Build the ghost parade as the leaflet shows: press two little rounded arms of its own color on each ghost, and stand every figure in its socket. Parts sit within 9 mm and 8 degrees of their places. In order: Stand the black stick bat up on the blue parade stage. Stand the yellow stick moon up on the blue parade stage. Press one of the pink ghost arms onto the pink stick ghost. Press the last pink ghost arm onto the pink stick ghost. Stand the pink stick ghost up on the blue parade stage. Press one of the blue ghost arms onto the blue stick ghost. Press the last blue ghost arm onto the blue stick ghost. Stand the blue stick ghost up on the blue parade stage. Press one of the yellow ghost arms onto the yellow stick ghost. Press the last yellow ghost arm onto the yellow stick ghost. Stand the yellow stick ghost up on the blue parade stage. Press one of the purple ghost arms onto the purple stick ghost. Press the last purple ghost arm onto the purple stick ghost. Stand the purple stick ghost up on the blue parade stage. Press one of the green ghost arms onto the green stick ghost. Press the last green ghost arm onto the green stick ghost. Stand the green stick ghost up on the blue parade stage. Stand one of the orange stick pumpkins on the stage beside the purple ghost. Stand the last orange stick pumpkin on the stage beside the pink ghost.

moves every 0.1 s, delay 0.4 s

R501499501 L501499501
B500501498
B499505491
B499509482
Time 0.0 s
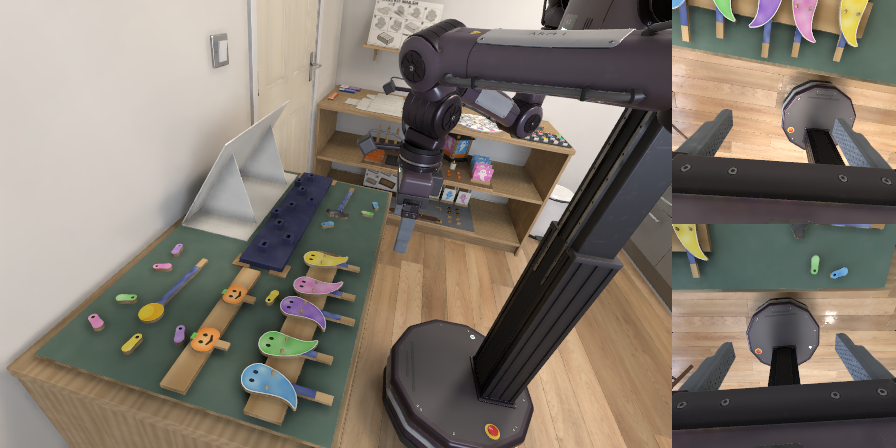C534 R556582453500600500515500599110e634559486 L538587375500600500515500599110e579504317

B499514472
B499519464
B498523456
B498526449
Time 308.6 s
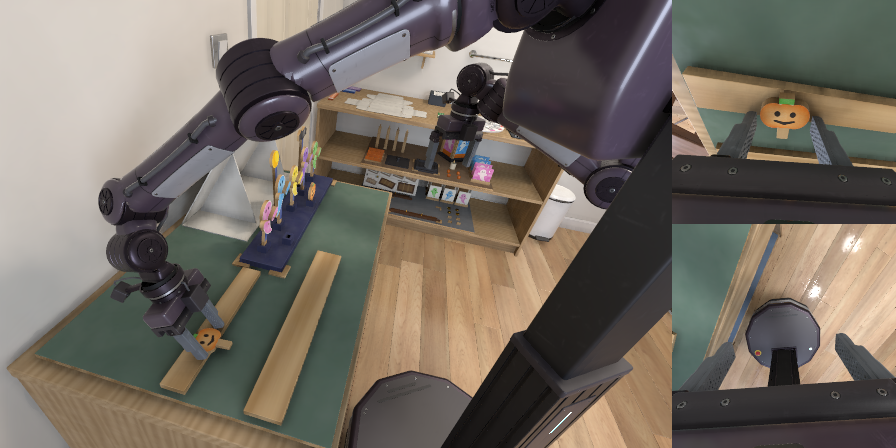C534 R583589457500600500594500533110e650565404 L457640348545589494514500599058e482527354

L505498500
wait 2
L502498500500500500460
L502498500500500500460
L503499500500500500460
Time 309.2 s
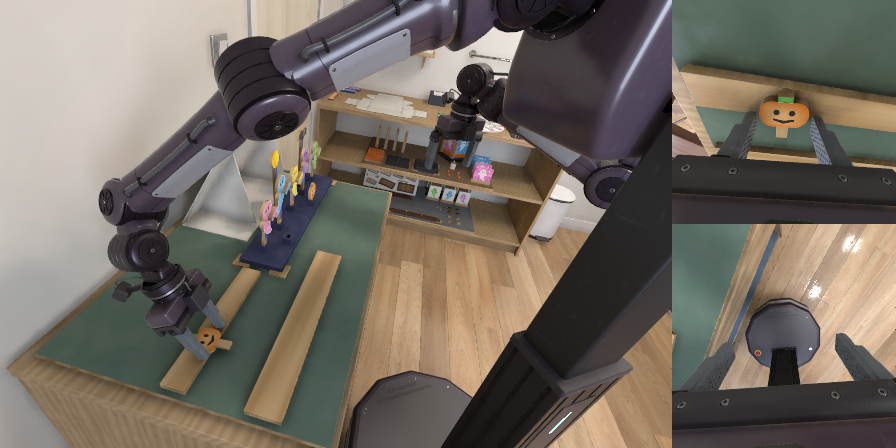C534 R583589457500600500594500533110e650565404 L457640348545589494514500599058e482526352

L503499499500500501460
L503499499500500501490
L503499499500500500490
L502499500500500500490
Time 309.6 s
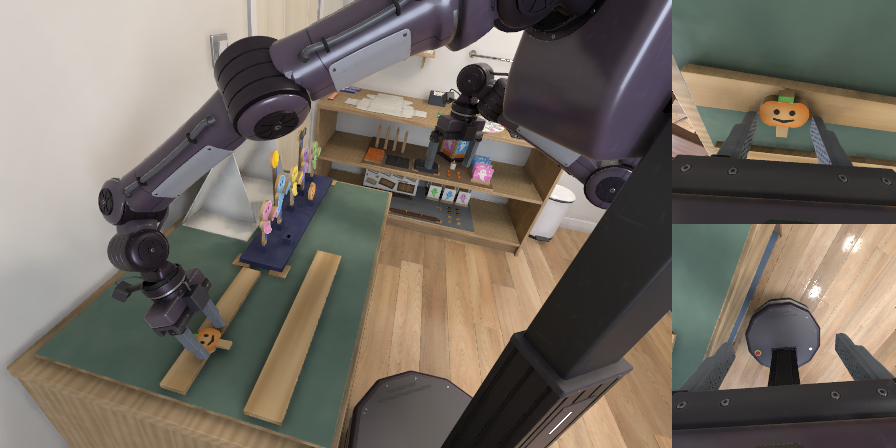C534 R583589457500600500594500533110e650565404 L457640348545589494514500599055e482526353

hold
hold
hold
hold
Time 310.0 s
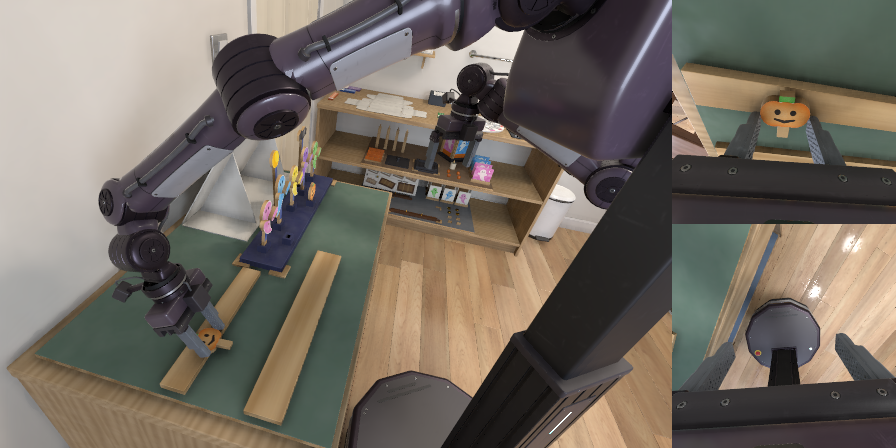C534 R583589457500600500594500533110e650565404 L458640348544589494514500599049e482526352

L502497500
L502494500
L502491499500500500500
L503488499
L505488500
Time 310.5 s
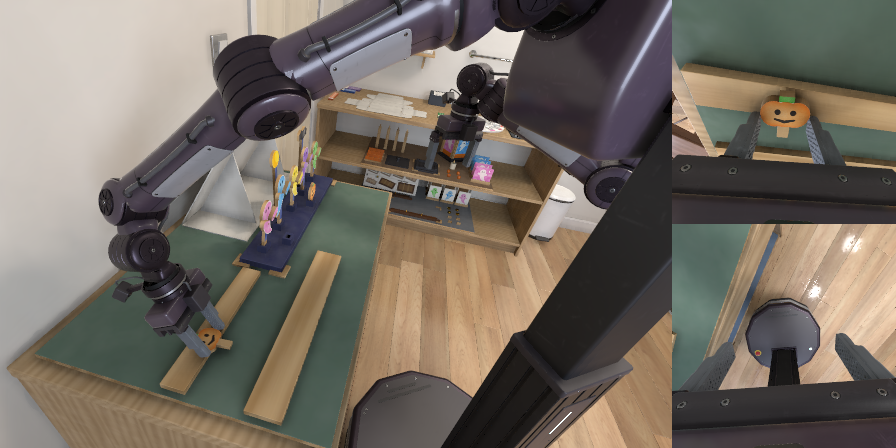C534 R583589457500600500594500533110e650565404 L458640348544589494514500599049e482526352

L505488502501500502500
L507489506501500506500
L510489511501501508500e493458480
L513489515502501509500e491454493
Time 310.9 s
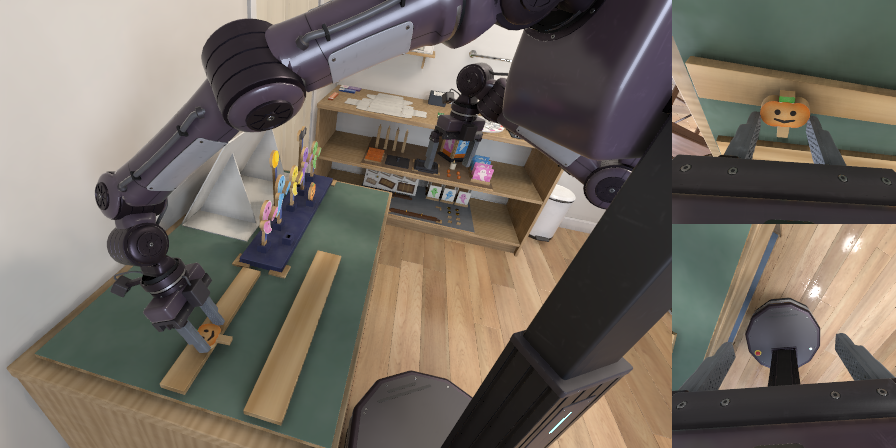C534 R583589457500600500594500533110e650565404 L458636348544589494514500599049e481522348

L520489521502501512500e490450504
L526490525503500515500e491453511
L530490528504500516500e493463513
L530490528503500517500
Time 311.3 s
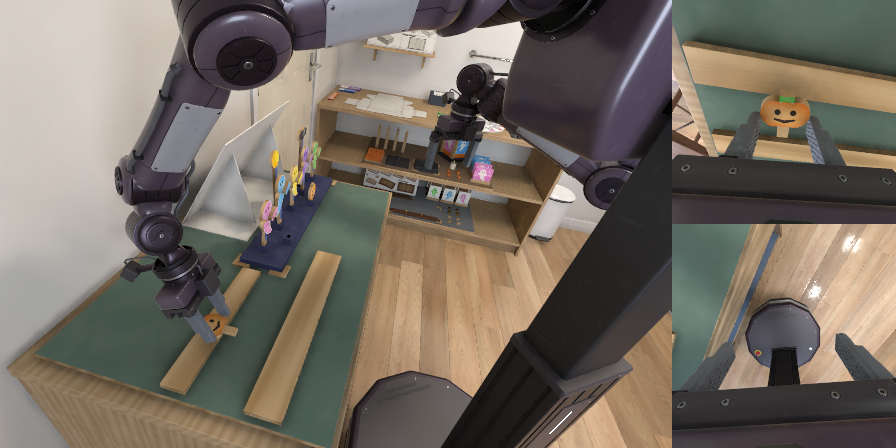C534 R583589457500600500594500533110e650565404 L461632352536593494515500599049e478508339

L528490527503501518500
L528490527504501518500
L527490527503501518500
L525492528503501518500
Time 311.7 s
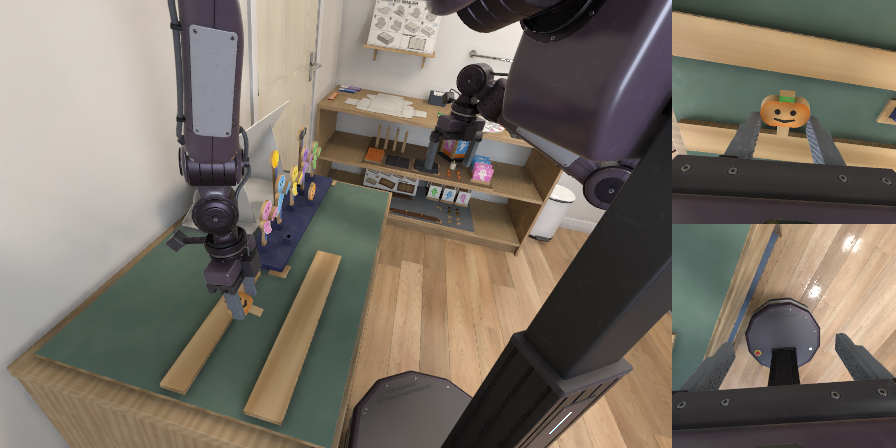C534 R583588458500600500594500533110e650565404 L472628362514599498516499599049e475488343

L519494530503501518500
L512495532503501518500
L508496534502501518500
L506496534502501518500
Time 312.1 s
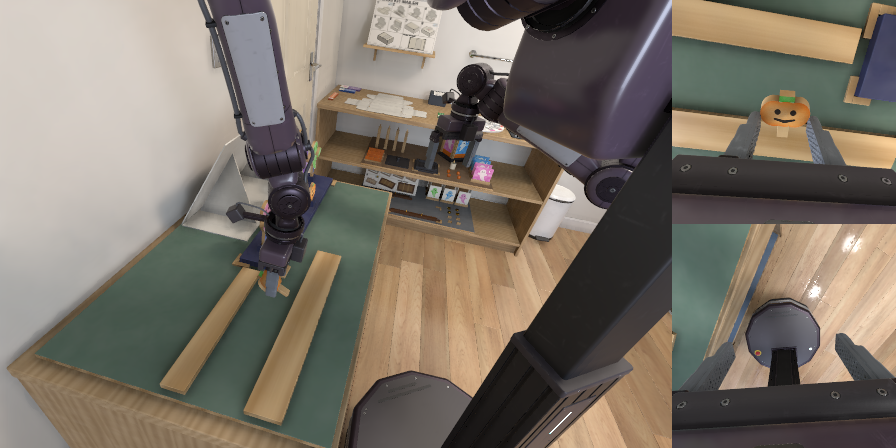C534 R583589457500600500594500533110e650565404 L484624374487599504518498598049e474485344

L504496532503501517500
L503497528503500515500
L502497524502500513500
L503497520501501511500
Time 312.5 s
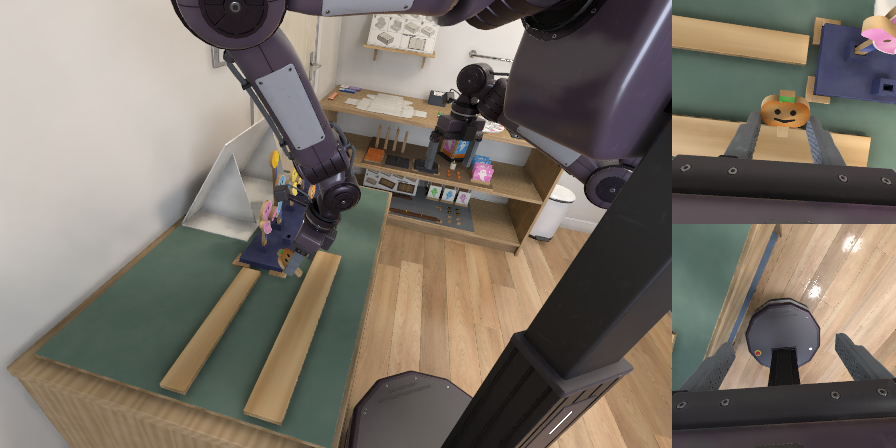C534 R583589457500600500594500533110e650565404 L490622389462592509520498598049e477500339

L502498516501501510500
L502498515501500509500
L502498515501500508500
L504498517502501509500
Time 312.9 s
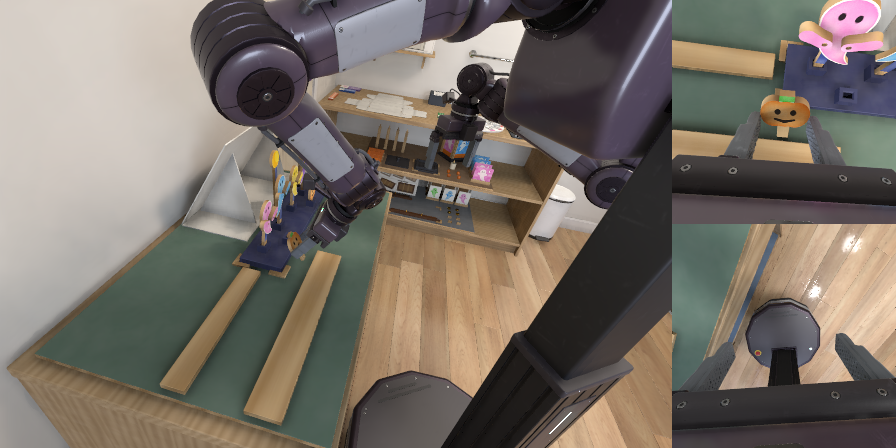C534 R583589457500600500594500533110e650565404 L492621401444582513520499598049e482517338

L505498519502501511500
L503497522501500512500
L502498524501500513500
L498500527502501515500
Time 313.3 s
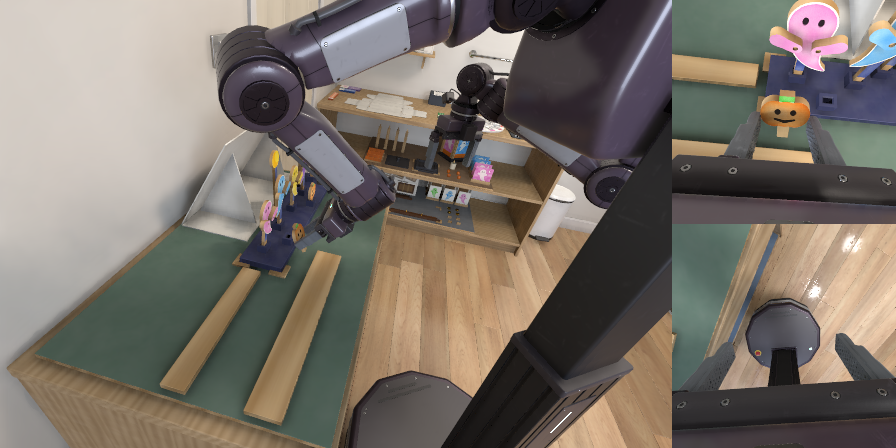C534 R583589457500600500594500533110e650565404 L493621408434574515521499598049e481524353

L490501527502501515500
L481505518502500512500
L478507509502500508500
L483506503
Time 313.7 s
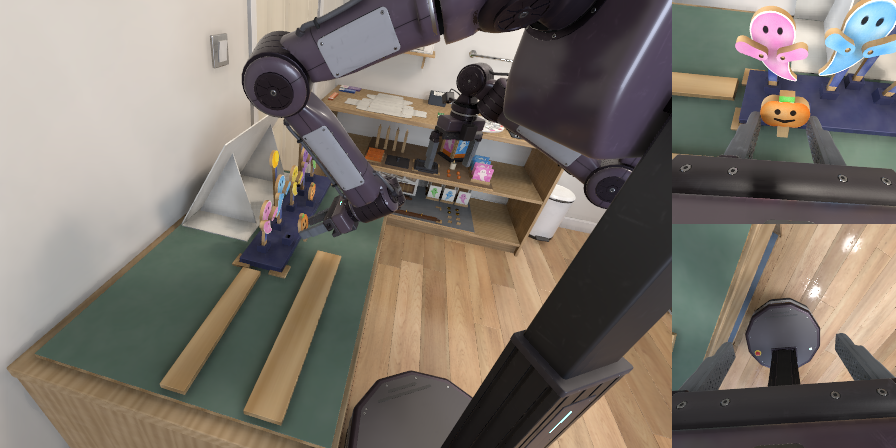C534 R583589458500600500594500533110e650565404 L494621418422559518523500597049e483527379

L491504500500501501500
hold
L501499500
hold
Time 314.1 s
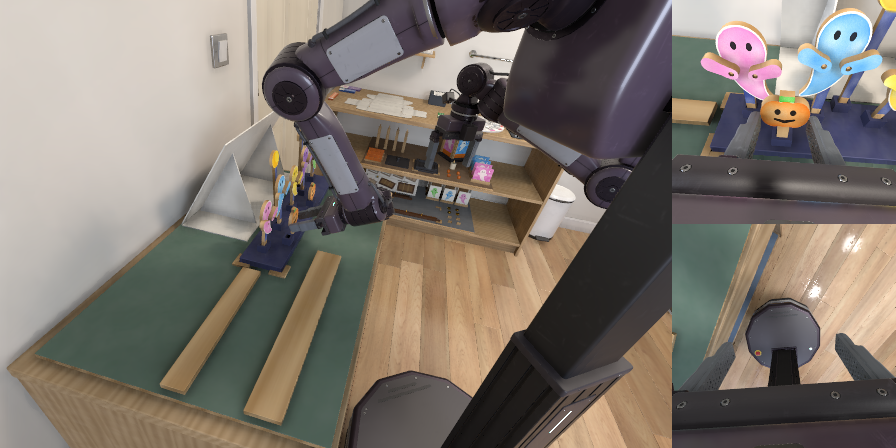C534 R583589457500600500594500533110e650565404 L486623426413545520523500597049e489531388

hold
hold
hold
L500500499
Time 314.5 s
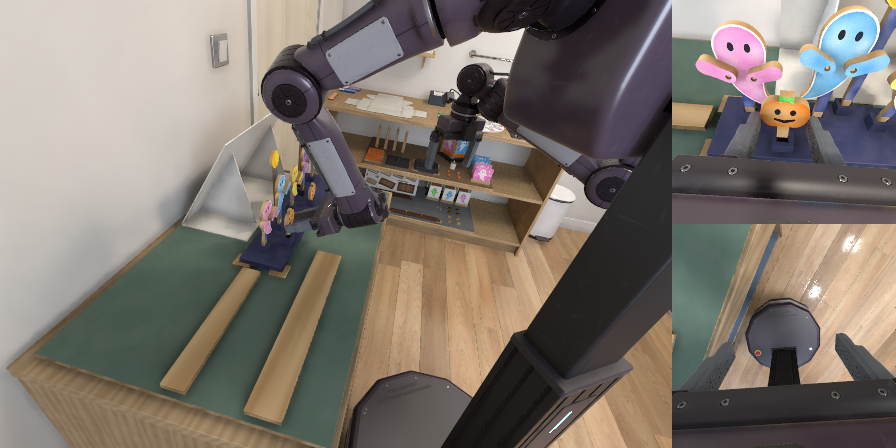C534 R583589457500600500594500533110e650565404 L484624426413545521523501597049e489532386

hold
hold
hold
hold
L502501500500499501500
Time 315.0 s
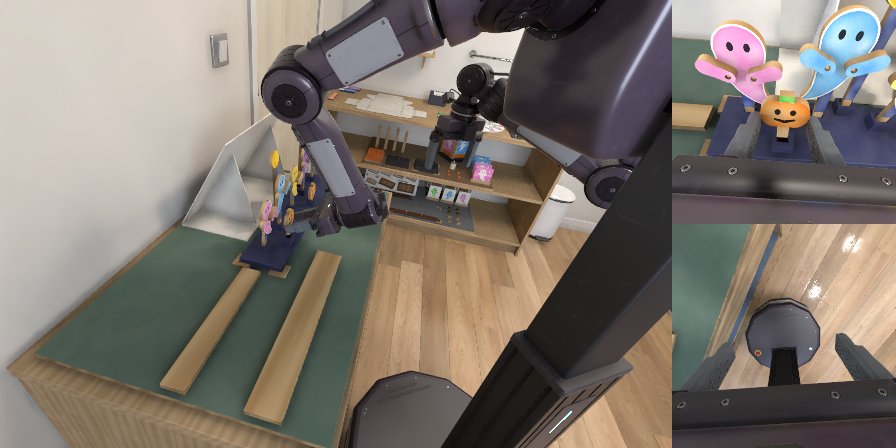C534 R583589457500600500594500533110e650565404 L484624426413545521523501597049e489532386

L502503500
L501503500
L501503500
L502503500
L501503500
L501502500
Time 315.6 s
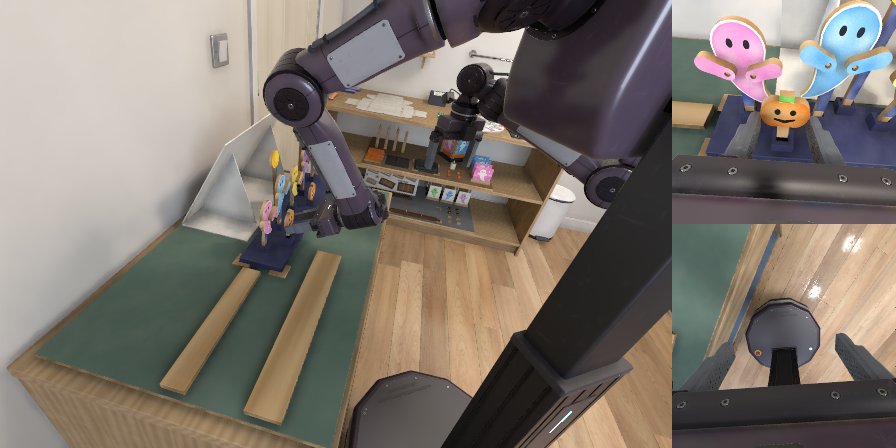C534 R583589457500600500594500533110e650565404 L484625426413544520523501597049e490533386

L501503499
L501504499
L501504499
L502503499
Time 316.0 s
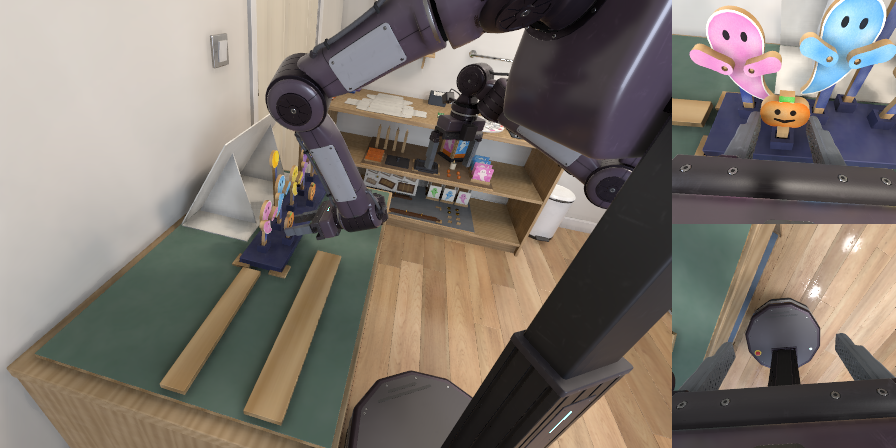C534 R583589457500600500594500533110e650565404 L484627427413545520523501597049e490534385

L502503499
L501503499
L501503499
L502502499
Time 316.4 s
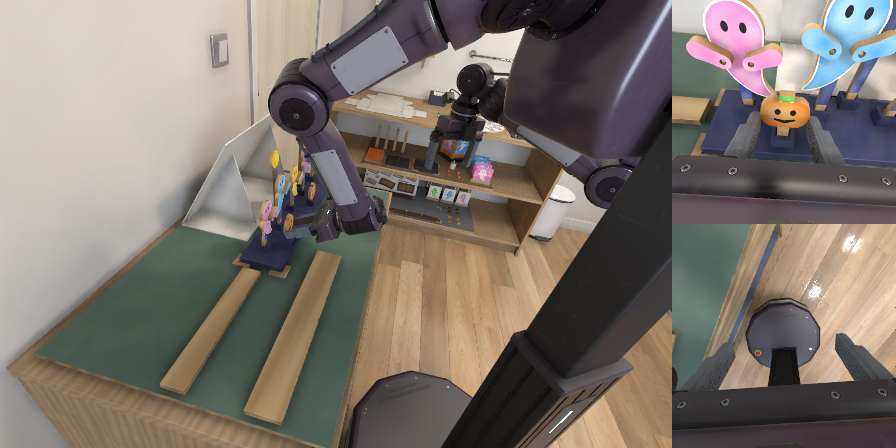C534 R583589457500600500594500533110e650565404 L484629427413545520523501597049e491536385

L502502499
hold
L501501499
L501501499
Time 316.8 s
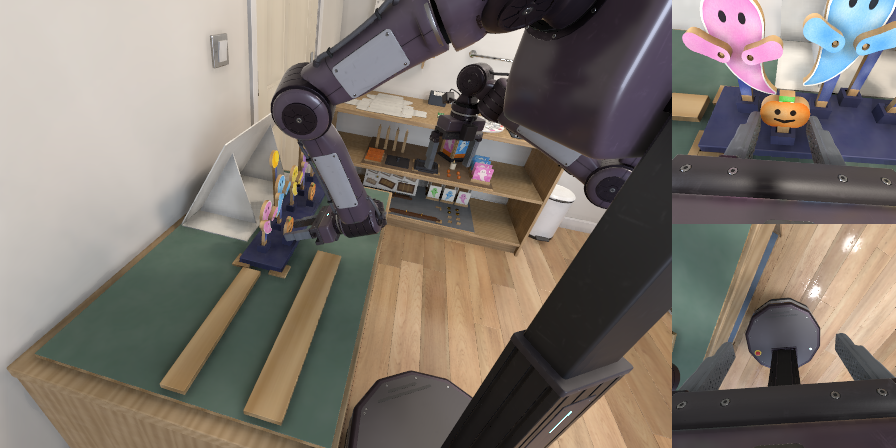C534 R583589457500600500594500533110e650565404 L484631427413544520523501597049e492537384

L501499499
hold
hold
hold
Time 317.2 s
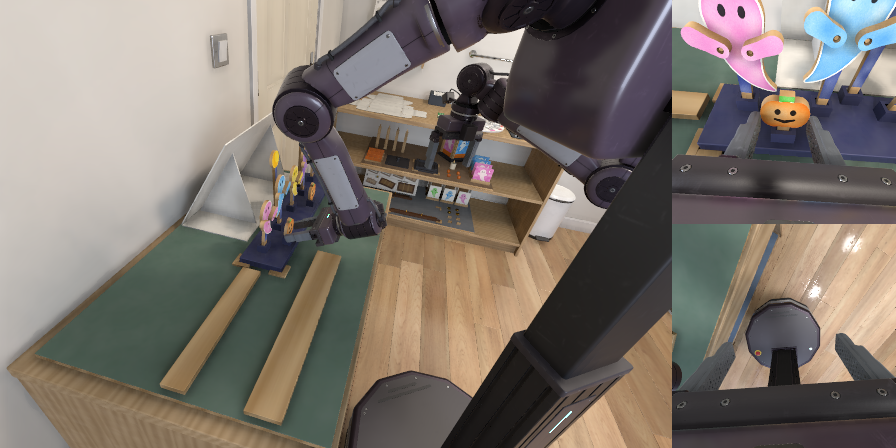C534 R583589457500600500594500533110e650565404 L484632427413544520523501597049e493538384

hold
hold
L501499499500500500515
hold
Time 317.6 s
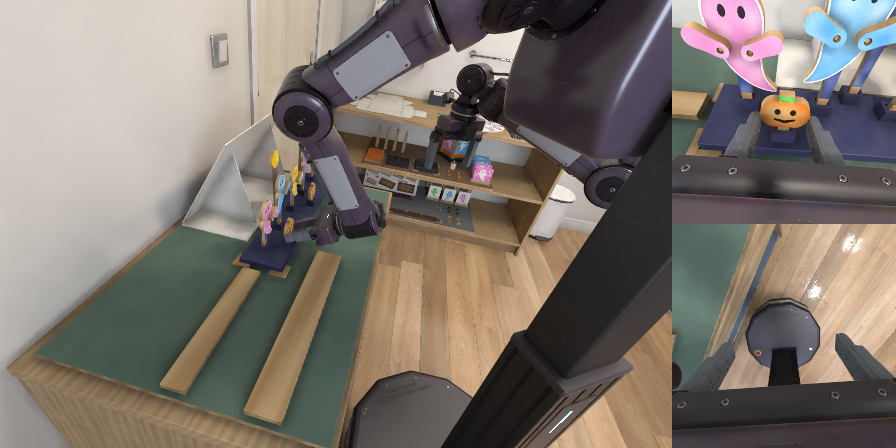C534 R583589457500600500594500533110e650565404 L484632427413545520523501597049e493538384

hold
hold
hold
L502499500
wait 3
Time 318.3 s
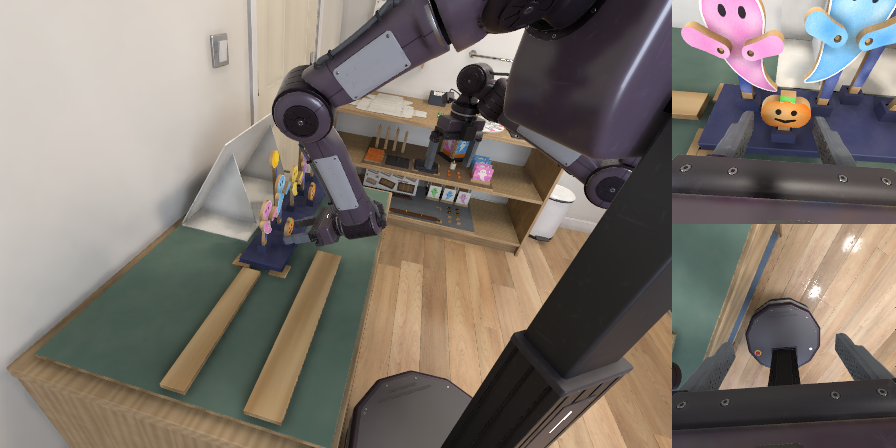C534 R583589457500600500594500533110e650565404 L484632427413545520523501597064e493538384

hold
L514492497
L525486495500500500516
L523487497500500499500
L516491500499500497540
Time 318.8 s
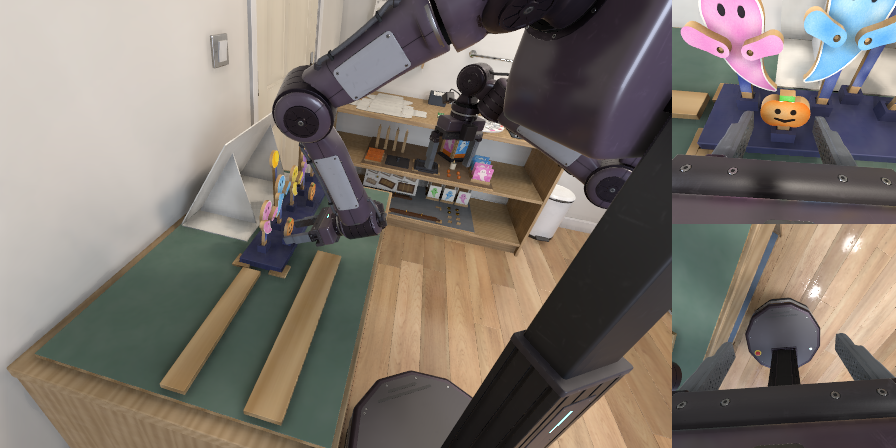C534 R583589457500600500594500533110e650565404 L484632427413545520523501597064e493538384

L516487505498500493540
L521480510498500489540
L524473517498500486538
L525469522497500485500
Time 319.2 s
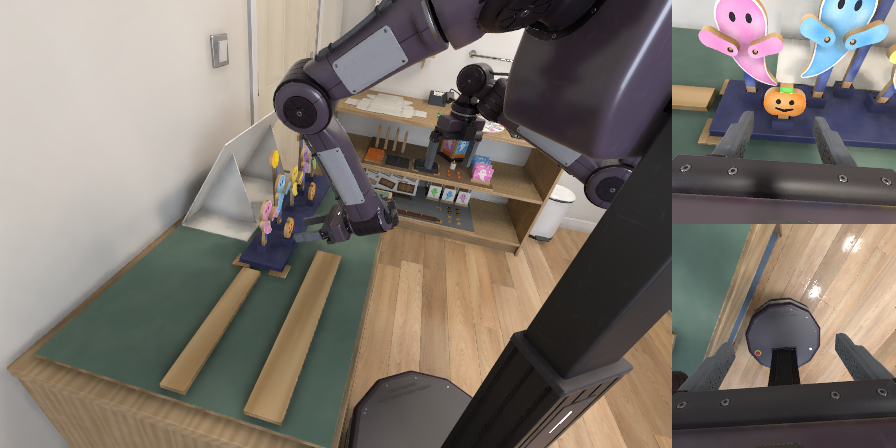C534 R583589457500600500594500533110e650565404 L491628425413546520523501597064e493536389

L522465524497500486500
L518464523498500487500
L515467520499500489500
L512472516499500492500
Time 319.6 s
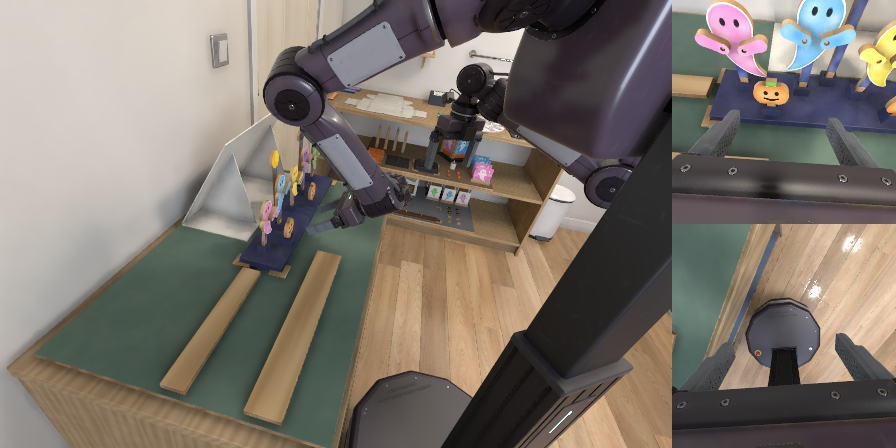C534 R583589457500600500594500533110e650565404 L500620430422560518523501597101e488532385

L509479511499500495500
L506486506499500497500
L503493502
hold
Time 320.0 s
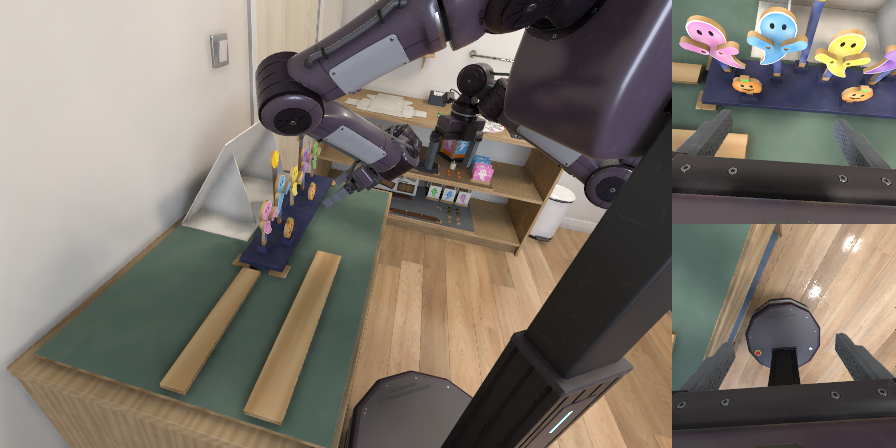C534 R583589457500600500594500533110e650565404 L508605439436575515523500597110e487533376

hold
L498497500500500500460
L492494502500500501460
L481491505501500501460
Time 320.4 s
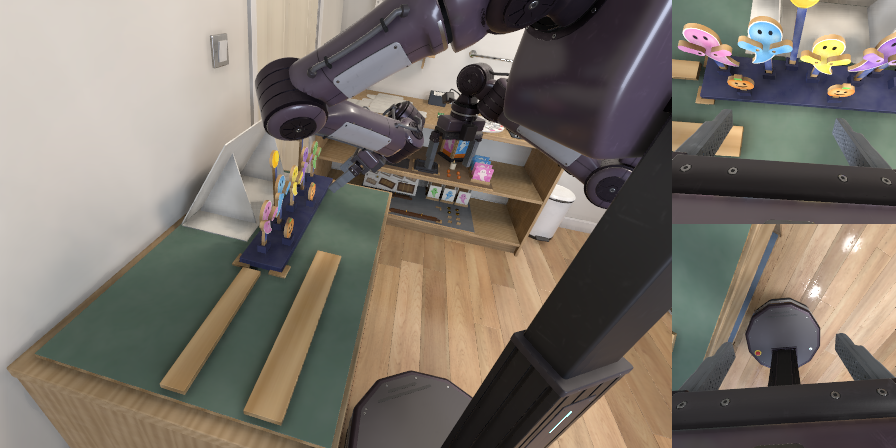C534 R583589457500600500594500533110e650565404 L511598443440579514523501597110e488535375

L471489509
L463490511500500501500
L457490512500500502500
L456491514501500502500
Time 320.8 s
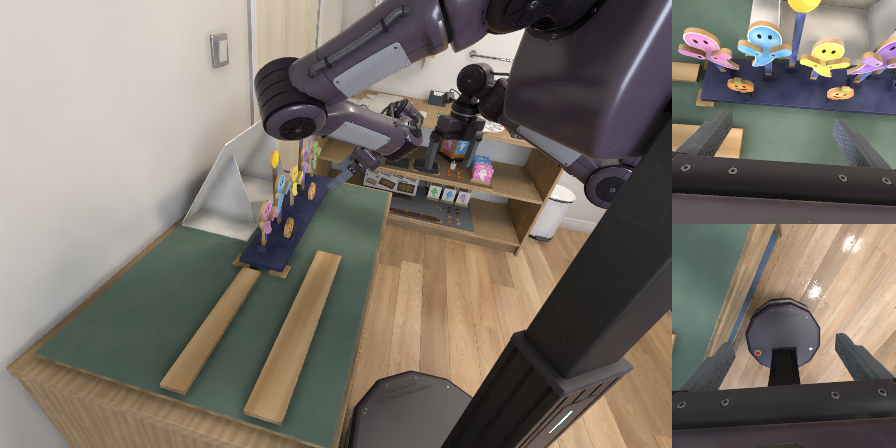C534 R583589457500600500594500533110e650565404 L509597443440578514523501597110e487534374

L457492514501500502460
L460495511
L466498509501500502500
L477501505
